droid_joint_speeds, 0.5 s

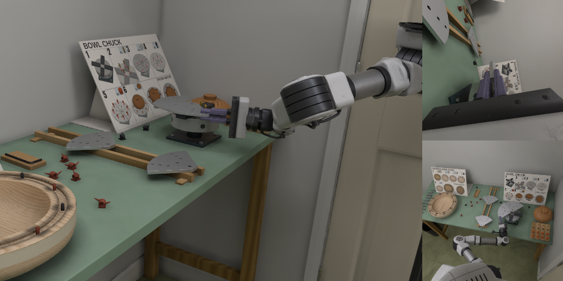R joints -64 85 123 130 25 -95 -21, 759 87 113, 92 38 0, 0 0 100, 8. Torso joints 667. Base. Camera 202 1230 468, 40 -86 -32, -89 -44 8

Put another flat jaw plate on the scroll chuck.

[0.01, -0.04, 0.05, -0.04, 0.05, 0.00, -0.02, 1.00, 0.000, 0.000, 0.000, 0.000]
